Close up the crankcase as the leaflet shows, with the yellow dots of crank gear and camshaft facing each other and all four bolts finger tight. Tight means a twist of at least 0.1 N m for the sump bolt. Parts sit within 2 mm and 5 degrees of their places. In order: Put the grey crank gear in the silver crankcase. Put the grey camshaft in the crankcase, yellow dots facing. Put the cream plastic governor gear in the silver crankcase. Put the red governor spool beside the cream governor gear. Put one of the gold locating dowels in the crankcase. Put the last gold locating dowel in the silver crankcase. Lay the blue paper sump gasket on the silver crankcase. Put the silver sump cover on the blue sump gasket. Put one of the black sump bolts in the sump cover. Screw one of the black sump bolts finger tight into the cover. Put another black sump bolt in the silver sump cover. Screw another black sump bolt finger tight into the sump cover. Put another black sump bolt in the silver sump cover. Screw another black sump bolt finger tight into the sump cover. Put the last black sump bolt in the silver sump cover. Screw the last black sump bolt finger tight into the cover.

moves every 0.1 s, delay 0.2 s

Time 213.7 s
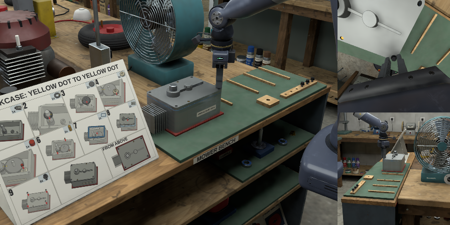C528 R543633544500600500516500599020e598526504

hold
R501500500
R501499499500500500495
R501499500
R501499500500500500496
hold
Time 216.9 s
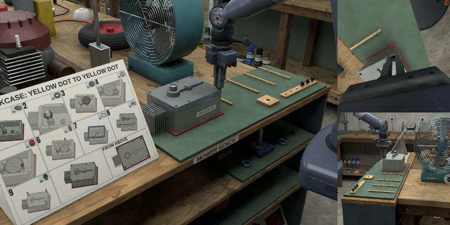C528 R542633545500600500533500406012e598526504

R501499500500531500500
R501499500500515500500
hold
hold
R501499500500500500515
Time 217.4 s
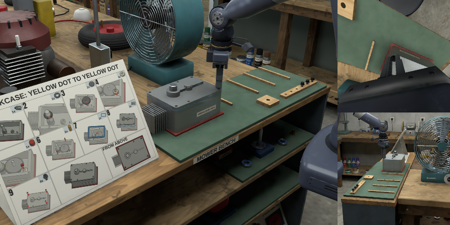C528 R542633545500600500484500401012e598526504

R501499500500500500508
hold
hold
hold
hold
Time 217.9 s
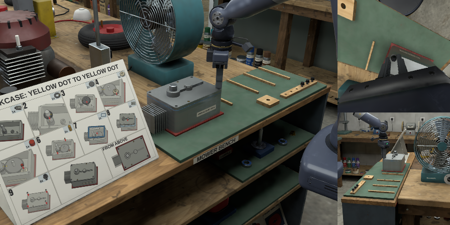C528 R542633545500600500484500401020e598526504

hold
R501500500500487500500
R501500500500463500500
R501500500500446500500
R500499499500441500500
R500499499500440500500
R501499500500440500500
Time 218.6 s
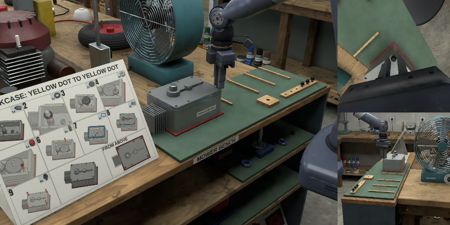C528 R542633545500600500551500414020e598526504

R502500501500441500500
R501500500500440500500
R500500500499440500500
R501499500499440500500
R501499500500441500500
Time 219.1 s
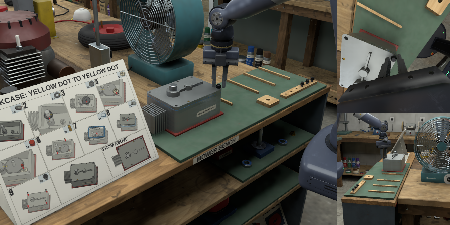C528 R542633545500600500600500509020e598526504

R501499500500441500500
R501500500500440500500
R501500500500440500500
R501499500500454500500
R501499500500478500500
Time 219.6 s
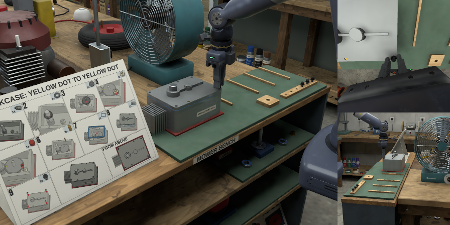C528 R542633545501600500535500594020e598526504

hold
hold
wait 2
R501499500500500500495
hold
R500500500500500500495
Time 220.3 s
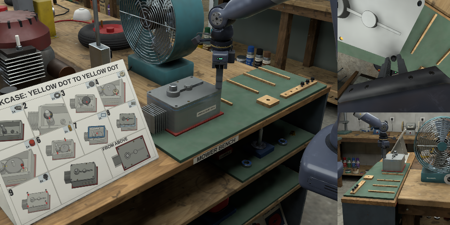C528 R542633545501600500516500599015e598526504

hold
R500500500500500500496
hold
R501500500
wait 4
R501500500500509501500
R501500500500525501500
R501500500500536500500
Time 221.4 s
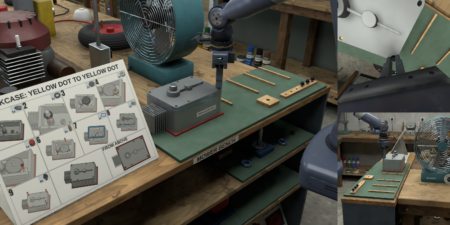C528 R542633545501600500518500598012e598526504

R501500500500539500500
R500499500500540500500
R500499500500540500500
R500499500500539500500
R500499500500540500500
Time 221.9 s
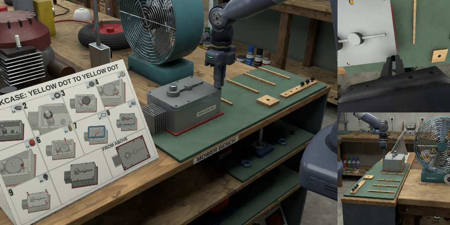C528 R542633545500600500576500565012e598526504

R501499500500539500500
R501499500500540500500
R501499500500539500500
R501499500500539500500
R501499500501540500500
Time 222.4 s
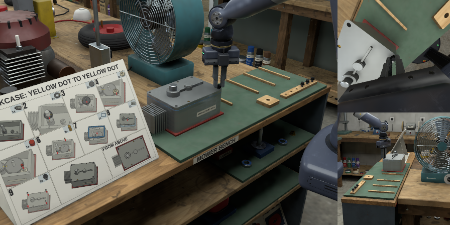C528 R542633545500600499600500496012e598526504

R501499500501540500500
R501499500500539500500
R501499500500540500500
R501499500500540500500
R501499500500540500500
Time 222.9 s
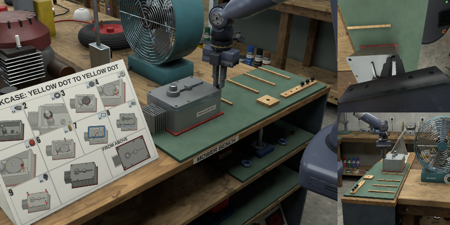C528 R542633545500600500571500430012e598526504

R501499500500540500500
R501499500500540500500
R501499500500539500500
R501499500500530500500
R501499500500514500500
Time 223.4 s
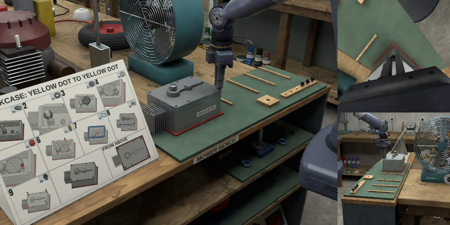C528 R542633545500600500504500400012e598526504

R501499500500504500500
hold
hold
R501499500500500500514
R501499500500500500508
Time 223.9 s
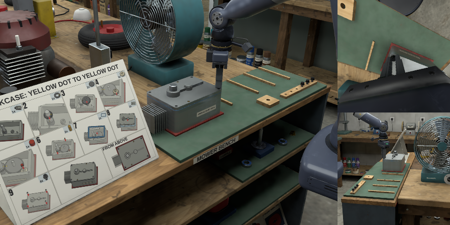C528 R542633545500600500483500401012e598526504

hold
hold
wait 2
R501500500500487500500
R501500500500463500500
R501500499500446500500
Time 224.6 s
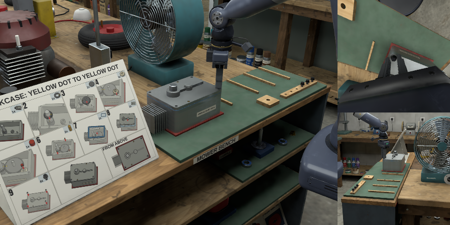C528 R542633545500600500486500401020e598526504

R501499499500441500500
R501499500500440500500
R501499501500441500500
R501500500500440500500
R500500500499440500500
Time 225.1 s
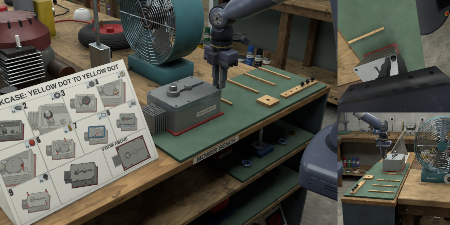C528 R542633545500600500576500435020e598526504

R500500500499440500500
R501499500500440500500
R502499500500441500500
R501499500500440500500
R501500500500440500500
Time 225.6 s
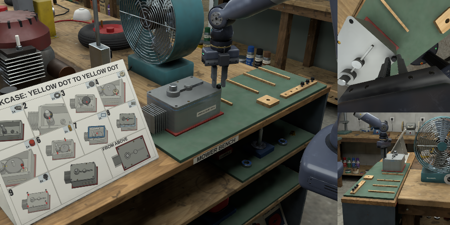C528 R542633545501600500591499541020e598526504

R501500500500440500500
R501499500500454500500
R501499500500478500500
hold
hold
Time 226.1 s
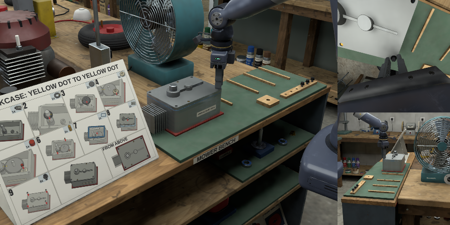C528 R542633545500600500518500598020e598526504

hold
hold
R501500500500500500495
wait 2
R501499500500500500495
hold
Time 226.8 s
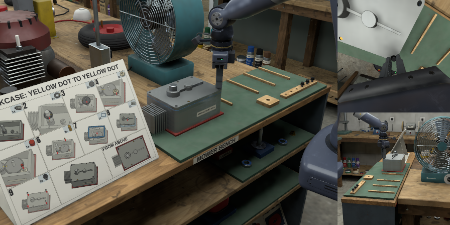C528 R542633545501600500516500599015e598526504

R500499500500500500496
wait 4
R501499500
hold
hold
R501499500500509501500
R501499500500525501500
R501499500500536500500
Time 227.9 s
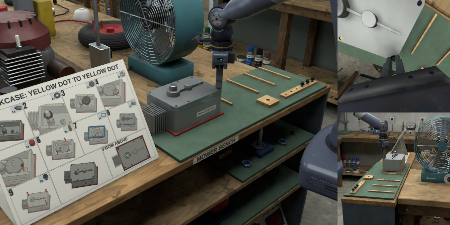C528 R542633545500600500521500598012e598526504

R501499500500539500500
R501499500500539500500
R500499500500540500500
R500499500500540500500
R500499500500540500500
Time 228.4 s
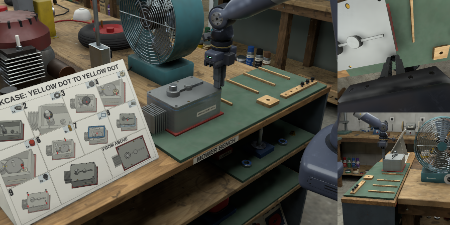C528 R542633545501600500580500560012e598526504

R501499500500539500500
R501499500500540500500
R501499500500539500500
R501499500500540500500
R501499500500540500500
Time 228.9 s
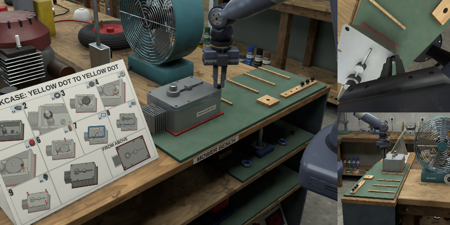C528 R542633545500600499599499489012e598526504

R501499500500539500500
R501499500501539500500
R501499500500539500500
R501499500500539500500
R501499500500540500500
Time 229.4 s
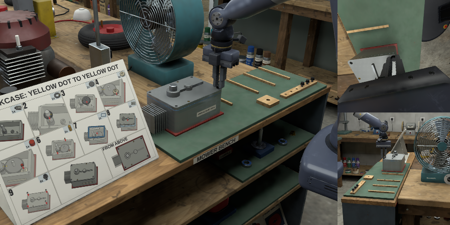C528 R542633545500600500565500424012e598526504

R501499500500540500500
R501499500500539500500
R501499500500539500500
R501499500500530500500
R501499500500515500500
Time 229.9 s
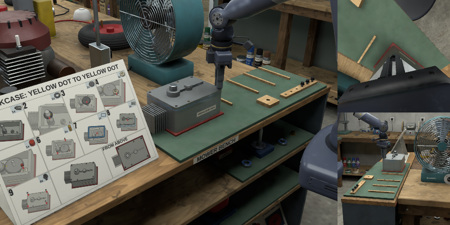C528 R542633545500600499496499400012e598526504

hold
hold
R501499500500500500515
R501499500500500500508
hold
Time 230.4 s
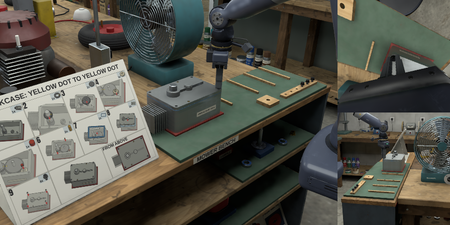C528 R542633545500600500483500401012e598526504

hold
hold
R501500500500487500500
R501500500500463500500
R501500499500446500500
R501499499500441500500
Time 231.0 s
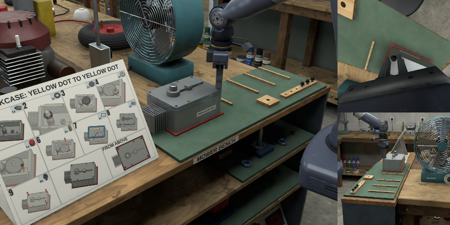C528 R542633545500600500498500400020e598526504

R501499500500440500500
R501499501500441500500
R501500500500441500500
R500500500499441500500
R500500500499440500500
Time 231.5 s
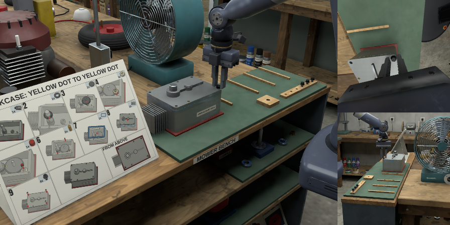C528 R542633545501600500589499454020e598526504

R501499500500441500500
R502499499500440500500
R502499500500440500500
R501500501500440500500
R501500500500441500500
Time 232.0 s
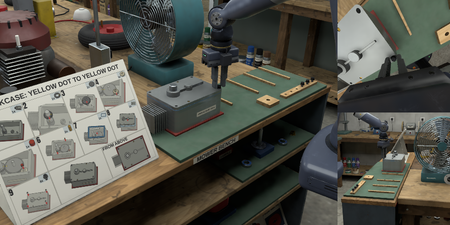C528 R542633545501600500580499560020e598526504

R500500500500454500500
R500499500500478500500
R501499500
hold
hold
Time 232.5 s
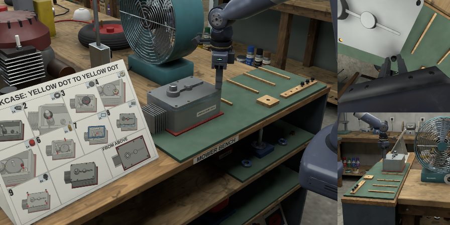C528 R542633545501600500517499599020e598526504

hold
R501500500500500500495
hold
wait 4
R501499500500500500495
hold
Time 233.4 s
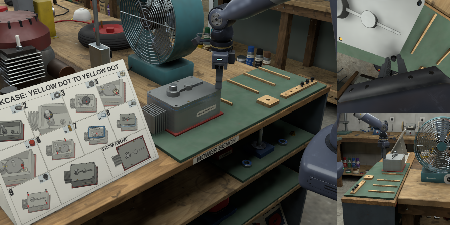C528 R542633545501600500517499599015e598526504

R501499500500500500496
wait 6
R501499500500507500500
R501499500500519500500
R500499500500528501500
R500499500500531500500
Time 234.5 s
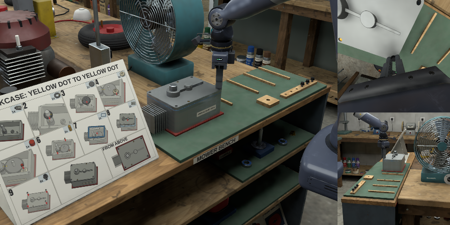C528 R542633545501600500525499597012e598526504

R500499500500531500500
R501499500501530500500
R501499500501523501500
R501499500500512501500
hold
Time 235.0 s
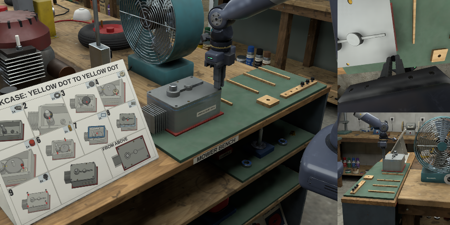C528 R542634545501600500572499569012e598526504

hold
R501499500500500500515
R501499500500500500508
hold
hold
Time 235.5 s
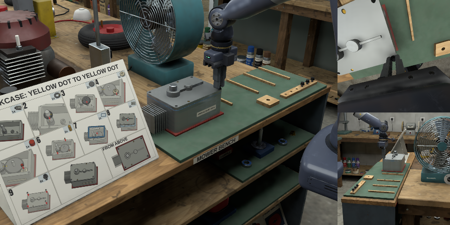C528 R542633545500600500577499564017e598526504

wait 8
R500499500500500500495
hold
R501500500500500500495
R501500500500500500495
R501500500500500500496
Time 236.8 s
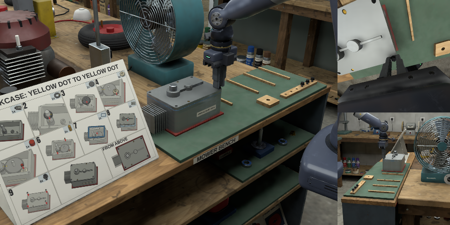C528 R542633545501600500577499564013e598526504

hold
R501500500500500500496
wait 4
R501500500500502500500
R501500500500509500500
R501500500500514500500
R501499500500515500500
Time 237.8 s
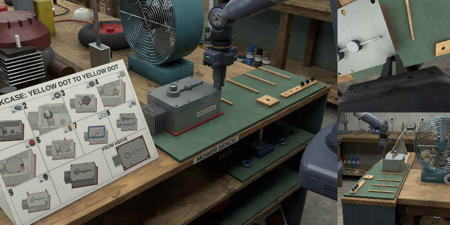C528 R542633545501600500580499560012e598526504

R501499500500515500500
R501499500500515500500
R501499500500515500500
R501499500500516500500
R501499500501516500500
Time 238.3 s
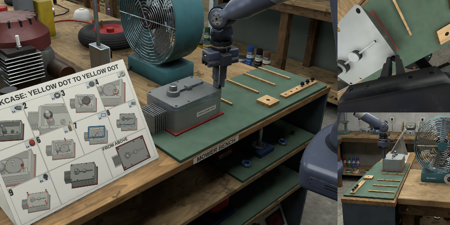C528 R542633545501600500594499535012e598526504

R501499500501515500500
R501499500500515500500
R501499500500515500500
R501499500500515500500
R501499500500515500500
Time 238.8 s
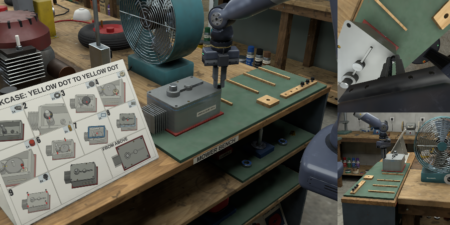C528 R542633545501600500600499506012e598526504

R501499500500515500500
R501499500500515500500
R501499500500515500500
R501499500500516500500
R501499500500513500500
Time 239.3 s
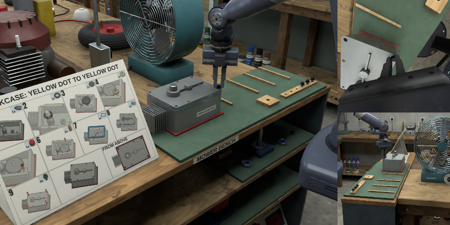C528 R542633545501600500597499477012e598526504

hold
hold
R501499500500502500500
R501499500501514500500
R501499500501527500500
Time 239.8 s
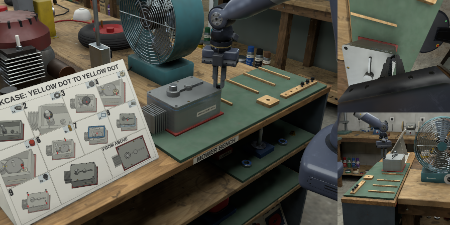C528 R542633545501600500594499465012e598526504

R501499500500534500500
R501499500500536500500
R501499500501536500500
R501499500501535500500
R501499500500535500500
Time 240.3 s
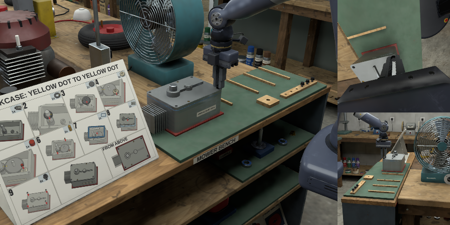C528 R542633545501600500557499418012e598526504

R501499500500536500500
R501499500501535500500
R501499500501522500500
R501499500500508500500
hold
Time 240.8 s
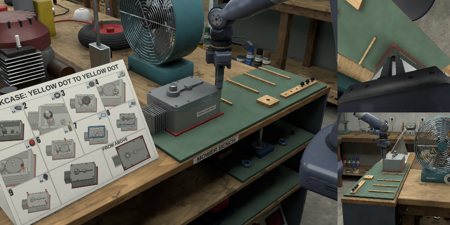C528 R542633545501600500502500400012e598526504

hold
R501499500500500500514
R501499500500500500508
hold
hold
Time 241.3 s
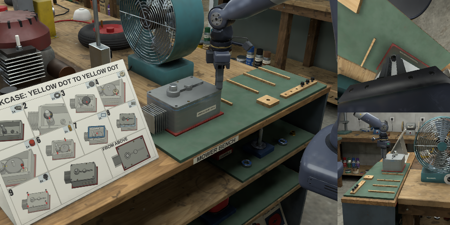C528 R542633545501600500500500400020e598526504

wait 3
R501500500500489500500
R501500500500465500500
R501500500499447500500
R501499500499441500500
R500499500499440500500
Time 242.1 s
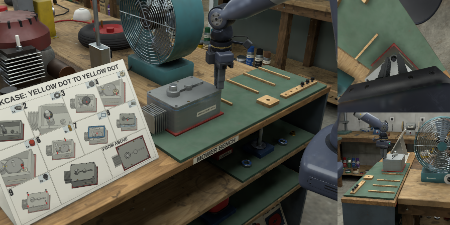C528 R542633545502600500544499410020e598526504

R500499499500440500500
R501500500499441500500
R502500500499440500500
R501500500499440500500
R501499500499440500500
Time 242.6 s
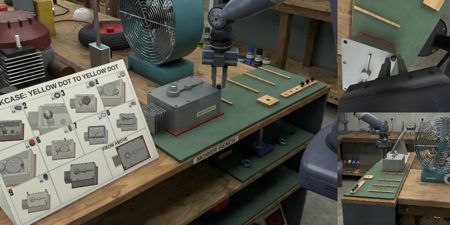C528 R542633545501600500600499501020e598526504

R500499500499440500500
R501499500499441501500
R501500500500440501500
R501500500500441500500
R500499500500452500500
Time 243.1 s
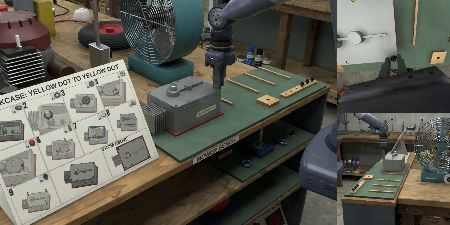C528 R542633545500600500542500591020e598526504

R500499500500475500500
hold
hold
hold
hold
